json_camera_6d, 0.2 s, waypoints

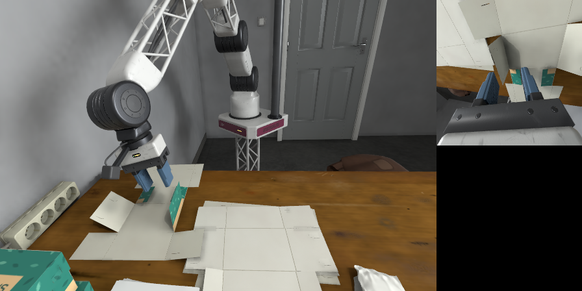R -145 84 531, 30 87 39, -95 25 19, 44. Camera 403, -7 -90 -43
{"arm": {"position": [-0.145, 0.084, 0.531], "rotation": [-0.066, 0.431, -0.900, -0.950, 0.248, 0.189], "gripper": 0.044}}

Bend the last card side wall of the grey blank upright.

{"arm": {"position": [-0.195, 0.078, 0.528], "rotation": [-0.059, 0.429, -0.901, -0.962, 0.217, 0.166], "gripper": 0.044}}
